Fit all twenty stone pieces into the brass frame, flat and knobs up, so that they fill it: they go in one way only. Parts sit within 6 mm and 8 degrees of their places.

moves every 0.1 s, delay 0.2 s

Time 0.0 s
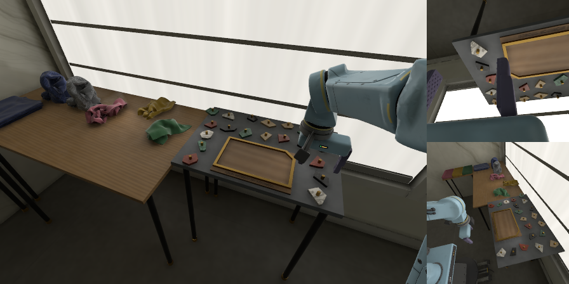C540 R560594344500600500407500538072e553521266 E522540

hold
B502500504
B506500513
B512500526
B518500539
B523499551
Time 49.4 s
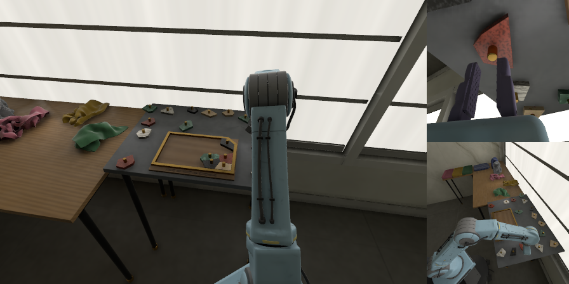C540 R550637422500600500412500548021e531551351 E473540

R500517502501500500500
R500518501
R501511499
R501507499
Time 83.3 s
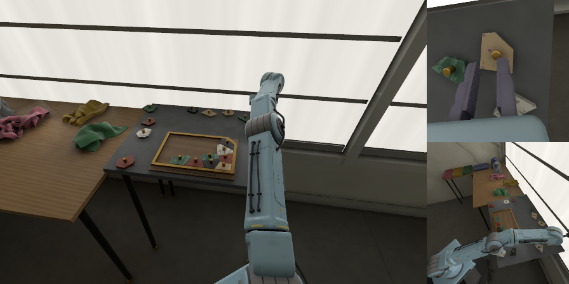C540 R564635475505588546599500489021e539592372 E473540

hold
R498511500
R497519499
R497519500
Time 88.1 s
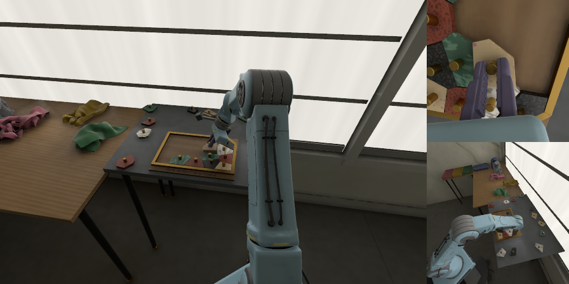C540 R497638413453588492483500599012e528549349 E473540

R500505500
R501505499
R501504498
R501503499
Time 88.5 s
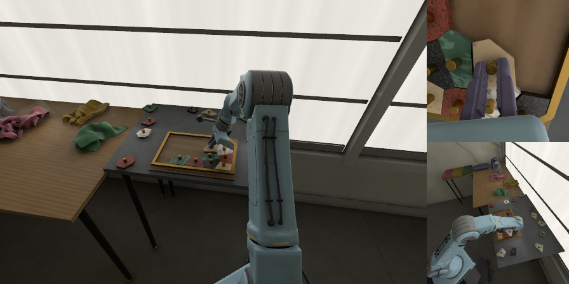C540 R498640413453588492483500599012e529549350 E473540

R501503500
R501502500
hold
hold
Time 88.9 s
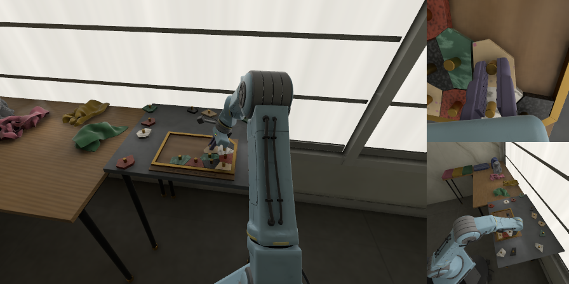C540 R498642412452588492483500599012e529550350 E473540

hold
hold
R501500499
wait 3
R501500500500500500514
R501500500500500500509
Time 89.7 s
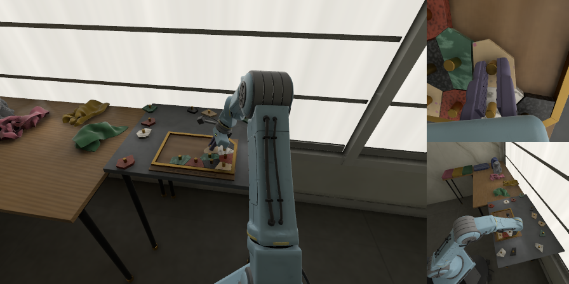C540 R498642412452588492483500599012e529550350 E473540

hold
hold
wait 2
R500493501
R499480503
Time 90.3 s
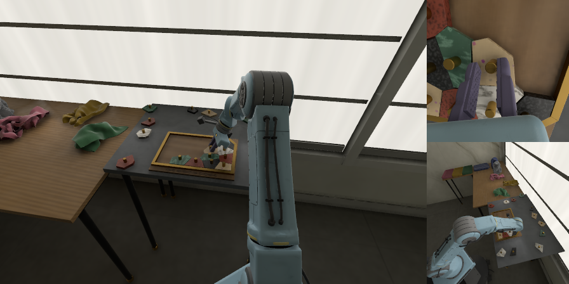C540 R498642412452588492483500599021e529550350 E473540

R492476506500503500500
R480485510500508499500
R465494515500515499500
R452496520500521499500
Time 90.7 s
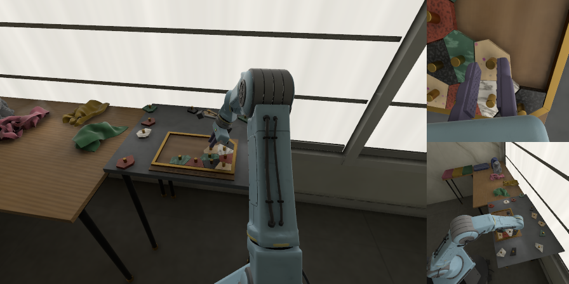C540 R497635414452588493485500599021e528548348 E473540

R446496523500524499500
R442497525500526499500
R444499524500525498500
R443500524500525498500e454518500
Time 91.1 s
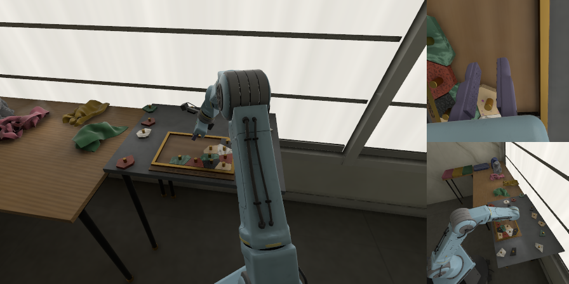C540 R478633422454588506513500599021e514549348 E473540

R443501523500526499500
R444502524500526499500
R445503522500524499500
R453505520500521499500
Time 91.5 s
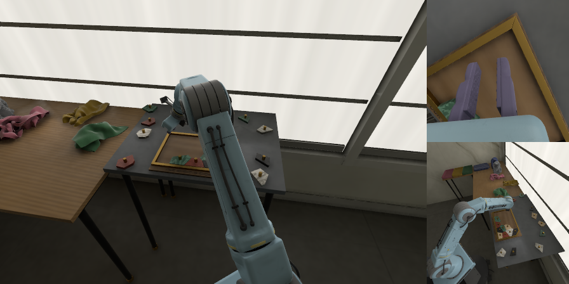C540 R454633432461590521549501587021e494557348 E473540

R459504518500519499500
R465506515500516499500
R471507512500512500500
R478507510500510500500
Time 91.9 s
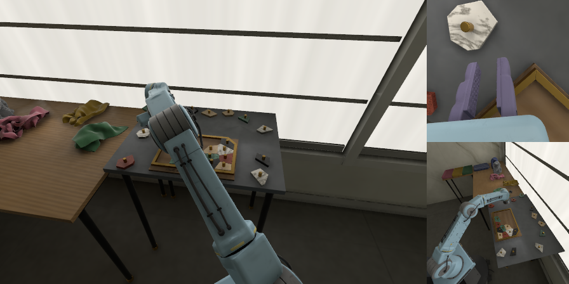C540 R433634441471591531575501567021e476574350 E473540

R487505506
R495503502501502500500
hold
hold
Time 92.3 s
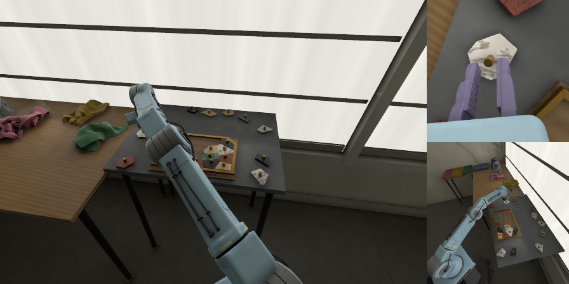C540 R423637444477591534583500555021e472591354 E473540

hold
hold
R498509498
R496517496
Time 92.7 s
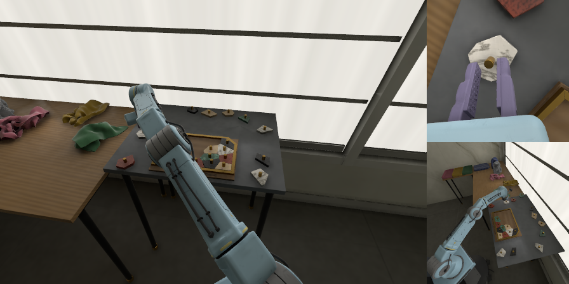C540 R423637445477591535584500555021e472590354 E473540

R496517496
R498511498
R499506499
R499504500499500500487
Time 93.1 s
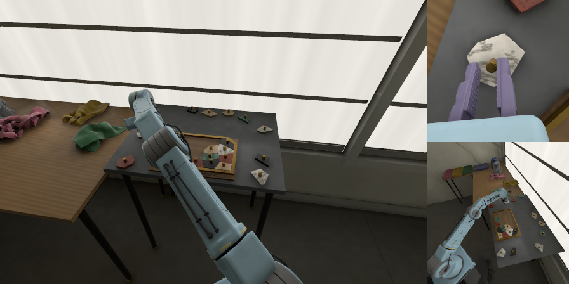C540 R421642443477591535584500555021e470590353 E473540

R499502500
R500501500500500500500
hold
hold
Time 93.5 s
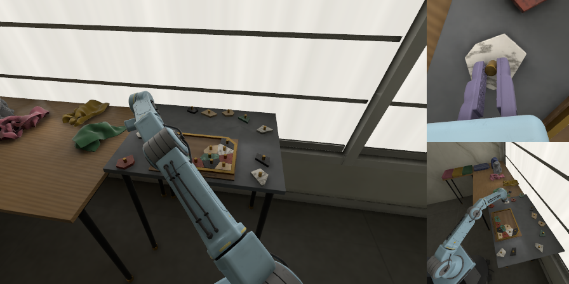C540 R421644443477591535584500555012e470592353 E473540

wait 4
R500498500
R500495500
R501482500
R502470499500499500500
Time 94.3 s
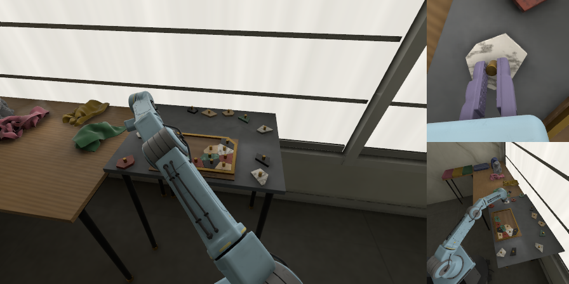C540 R421644443477591535584500555012e469591353 E473540

R510470494500495500500
R519478489500491500500
R526483485500488500500
R532489482500485500500
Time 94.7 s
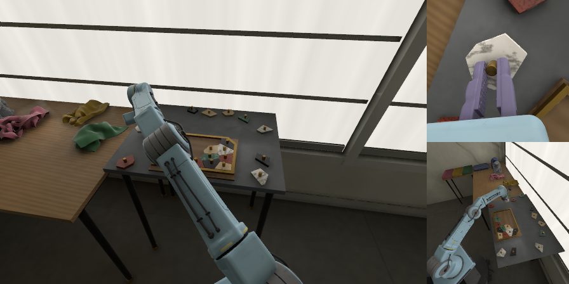C540 R423634442476591534582500557012e471585351 E473540

R536495480500483500500
R541496476499480500500
R547498472499477499500
R553499469499475500500
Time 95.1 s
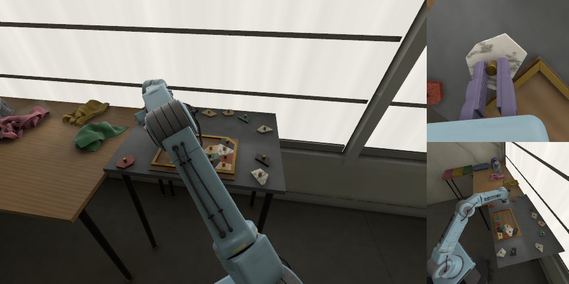C540 R436629435469590529567500574012e479564345 E473540

R554501468499474500500
R554503469499474500500
R554504469499474500500
R547504473499477500500
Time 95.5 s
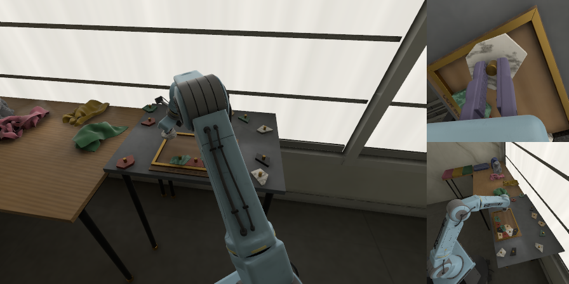C540 R458629422461591516537500593012e498549342 E473540

R538504478500482500500
R524511487500488499500
R512522494499494499500
R504522499
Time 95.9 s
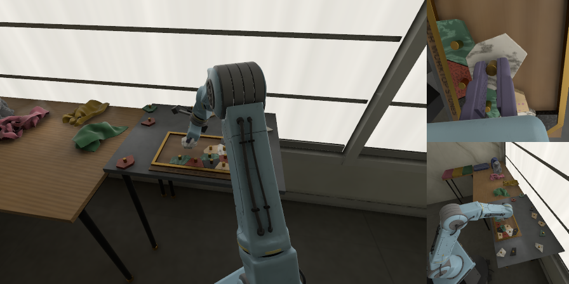C540 R478630410458591502503499600012e513542340 E473540

hold
R501500500
hold
hold
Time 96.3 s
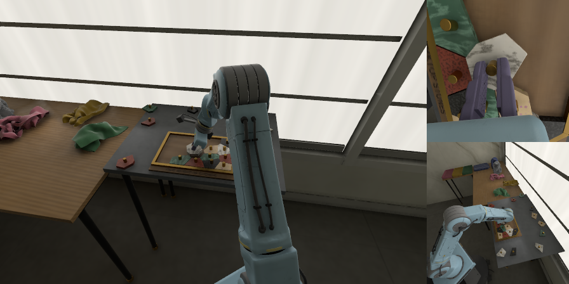C540 R481638408458591499498500600012e515544343 E473540

R501501501500500501500
R502501503501499501500
R503502503501499501500
R502504502
R501505501
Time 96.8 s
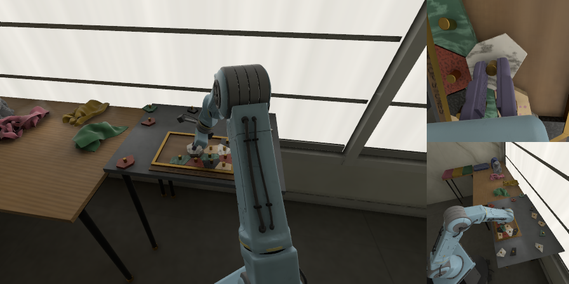C540 R481638409458591500497499600012e516545344 E473540

R500505500
R501505498
R501504497
R501503496
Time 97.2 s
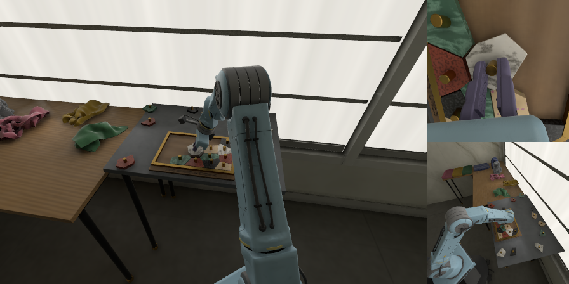C540 R482640409457590500497499600012e516546345 E473540

R501502497
R501502498
hold
R500501500
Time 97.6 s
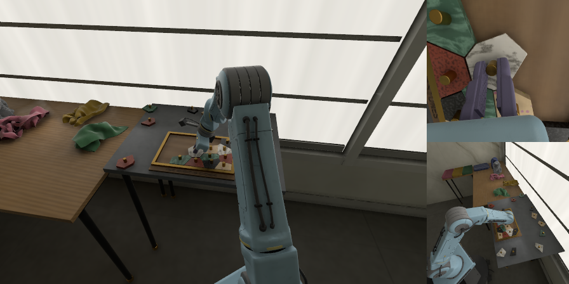C540 R482642408457590500497499600012e516546345 E473540

hold
hold
R500501500501500500514
R500501500501500500509
hold
